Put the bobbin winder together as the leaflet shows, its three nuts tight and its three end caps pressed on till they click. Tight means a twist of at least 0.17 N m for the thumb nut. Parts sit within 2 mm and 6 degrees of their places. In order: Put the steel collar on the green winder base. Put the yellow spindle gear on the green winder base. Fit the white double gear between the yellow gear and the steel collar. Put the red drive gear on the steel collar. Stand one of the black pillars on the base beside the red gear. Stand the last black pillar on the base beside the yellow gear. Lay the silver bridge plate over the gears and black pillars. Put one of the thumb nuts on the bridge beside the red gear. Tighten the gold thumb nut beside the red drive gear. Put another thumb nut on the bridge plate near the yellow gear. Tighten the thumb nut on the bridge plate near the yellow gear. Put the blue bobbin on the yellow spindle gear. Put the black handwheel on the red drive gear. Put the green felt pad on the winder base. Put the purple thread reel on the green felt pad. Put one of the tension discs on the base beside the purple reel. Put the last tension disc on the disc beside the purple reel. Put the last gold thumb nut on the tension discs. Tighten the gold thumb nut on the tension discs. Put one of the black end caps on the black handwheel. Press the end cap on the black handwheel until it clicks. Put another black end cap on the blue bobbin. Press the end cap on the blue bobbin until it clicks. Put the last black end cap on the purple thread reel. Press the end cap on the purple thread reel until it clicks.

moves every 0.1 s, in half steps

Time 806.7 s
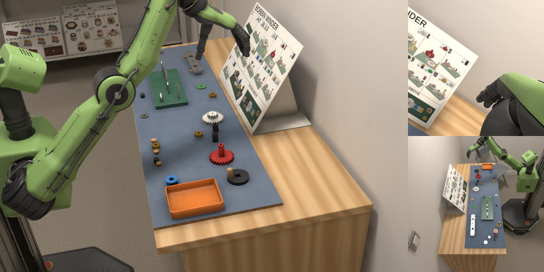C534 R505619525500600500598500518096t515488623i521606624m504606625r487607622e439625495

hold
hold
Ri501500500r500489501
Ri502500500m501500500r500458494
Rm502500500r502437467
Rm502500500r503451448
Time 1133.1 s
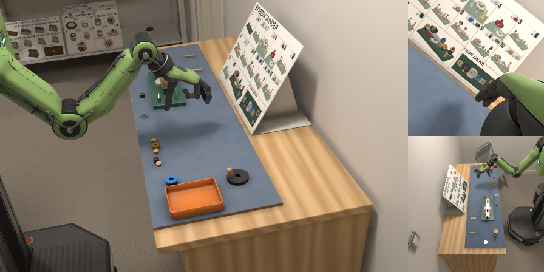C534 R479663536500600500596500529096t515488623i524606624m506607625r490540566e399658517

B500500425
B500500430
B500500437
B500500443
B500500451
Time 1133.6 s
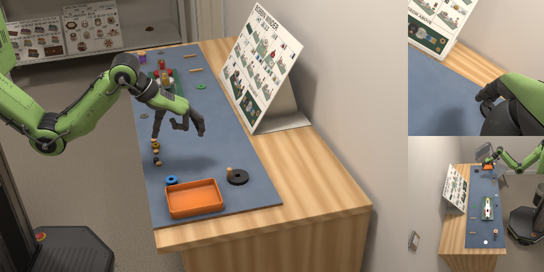C534 R473663499500600500600500504096t515488623i524606624m506607625r490540566e391658500

R503500501 B500500460
B500500470
B500500479
B500500489
R501500502
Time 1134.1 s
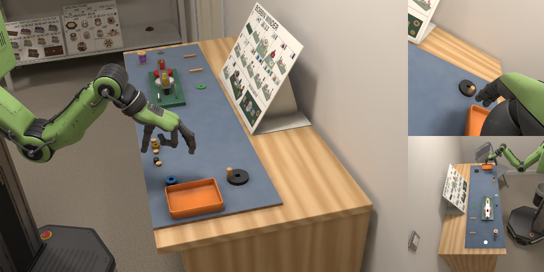C534 R468663484500600500600500494096t515488623i524606624m506607625r490540566e386658494

hold
hold
hold
hold
R500502500t500503501i500499501m500499500
R500514500t500514501i500487501m500491500
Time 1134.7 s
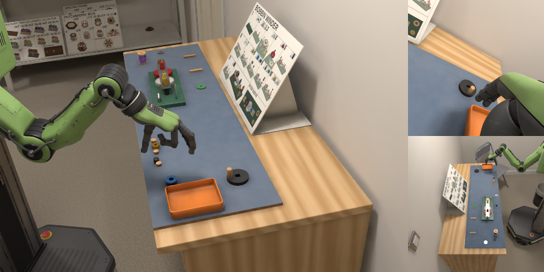C534 R468663485500600500600500494096t515488623i524606624m506606625r490540566e386658494

R501532502t500516501i500485501m500488500
R501550502t500512500i500489500m500488500
R499562503t500511500i500490500m500488500
R499562503t500513500i500488500m500488500
R499554503t500512500i500489500m500488500
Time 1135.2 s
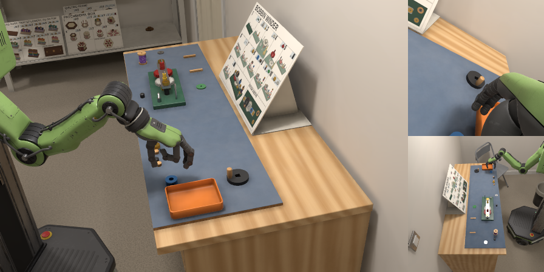C534 R468676485500600500600500494060t515510625i524584626m506587625r490540566e381662495

R501540502500500500500t500504500i500496500m500489500
R500528500t500502500i500496500m500495500
R499516498t500500499i500498500m500500499
R499506498t500506499i500495499m500498499r500500499
Rt500501500i500499500m500498500r500500501
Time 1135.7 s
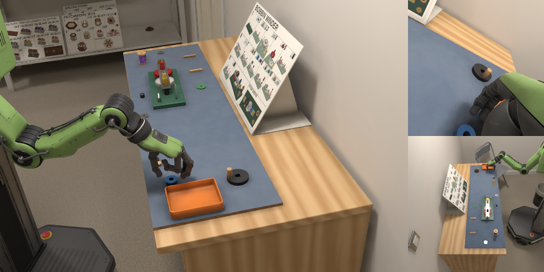C534 R468683485500600500600500494045t515517624i524576625m506578625r490540566e378663495

Rt500505500i500497500m500495500r500500499
Rt500498500i500501500m500500501r500500501
Rt500498500
hold
hold
hold
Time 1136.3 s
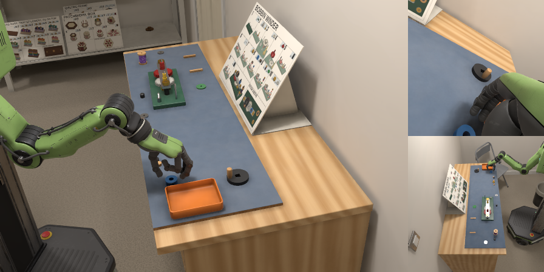C534 R468682485500600500600500494044t515517624i524576625m506576626r490540566e378663495

R500508500
R500518500
R498524501
R500522500
R500518500
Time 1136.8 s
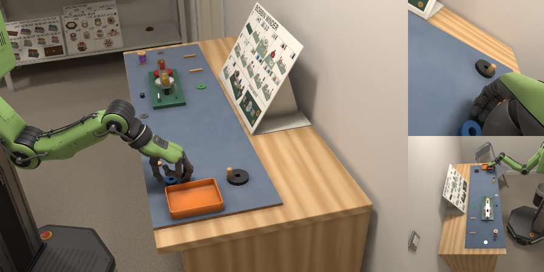C534 R468687485500600500600500494044t515517624i524576625m506576626r490540566e377664495

R500512500
R499506498500500500500
R499502498
hold
hold
Rm500500499
hold
R500502500
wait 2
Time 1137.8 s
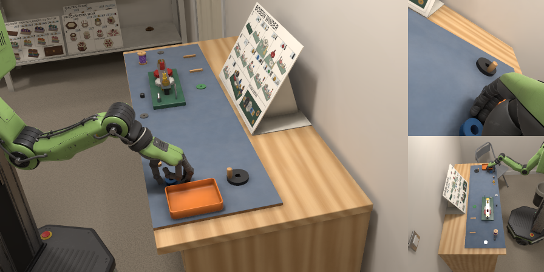C534 R468688485500600500600500494044t515517624i524576625m506577625r490540566e376664495

Rt500505500i500496500m500496500
hold
Ri500496500m500496500
Rt500504500i500496500m500496500
Ri500496500m500496500
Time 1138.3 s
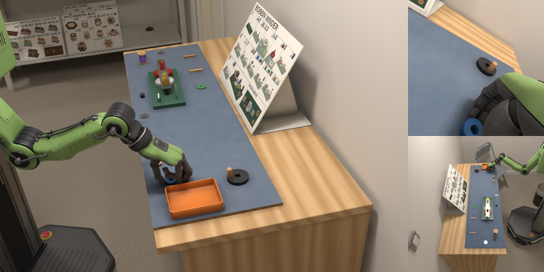C534 R468688485500600500600500494034t515522624i524571625m506571625r490540566e376664495

Rt500503500i500496500m500496500
Rt500504500i500496500m500496500
Rt500504500i500496500m500496500
Rt500504500i500495500m500496500
Rt500505500i500495500m500496500
